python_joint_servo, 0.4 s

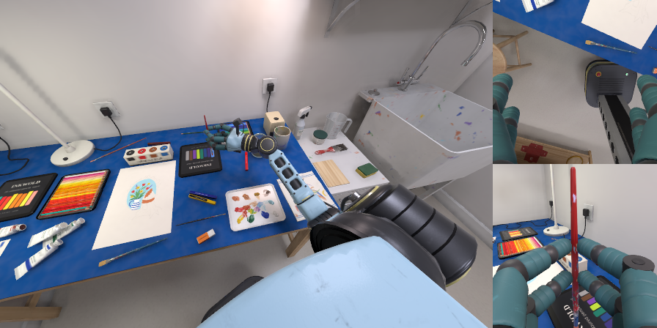R joints 5 19 5 104 86 -41 30, 594 -205 224, 80 60 0, 60 -80 0, 3, tips 19 -10 131, 19 10 131, -19 10 131, -19 -10 131. L joints 119 57 -90 87 105 -115 123, 465 328 404, 0 0 -100, 0 -100 0, 112, tips 19 66 131, 19 -66 131, -19 -66 131, -19 66 131. Torso joints 656. Base. Head -34 49. Camera 118 -44 613, 54 -37 -75, -56 -83 0
right.servo_j([0.084, 0.332, 0.086, 1.813, 1.493, -0.717, 0.531])
right.gripper.move(0.003)
right.move_thumb(0.019, -0.010, 0.131)
right.move_index(0.019, 0.010, 0.131)
right.move_middle(-0.019, 0.010, 0.131)
right.move_ring(-0.019, -0.010, 0.131)
left.servo_j([2.085, 1.001, -1.572, 1.510, 1.841, -2.012, 2.142])
left.gripper.move(0.112)
left.move_thumb(0.019, 0.066, 0.131)
left.move_index(0.019, -0.066, 0.131)
left.move_middle(-0.019, -0.066, 0.131)
left.move_ring(-0.019, 0.066, 0.131)
torso.move(0.656)
base.move(0.000, 0.000, 0.000)
head.move(-0.599, 0.852)

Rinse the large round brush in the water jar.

right.servo_j([0.044, 0.380, 0.210, 1.825, 1.520, -0.713, 0.557])
right.gripper.move(0.000)
right.move_thumb(0.019, -0.008, 0.130)
right.move_index(0.019, 0.005, 0.129)
right.move_middle(-0.019, 0.006, 0.130)
right.move_ring(-0.019, -0.006, 0.129)
